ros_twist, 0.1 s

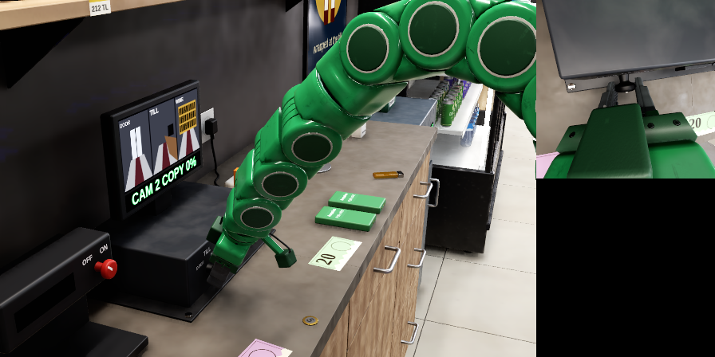R 666 298 947, 51 13 -85, 70 -65 32, 34. Camera -253 588 1487, 86 -36 -36, -38 -92 0

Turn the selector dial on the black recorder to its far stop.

twist: {linear: {x: 0.000, y: 0.000, z: 0.000}, angular: {x: 0.00, y: 0.00, z: 0.00}}
gripper: {position: 0.029}
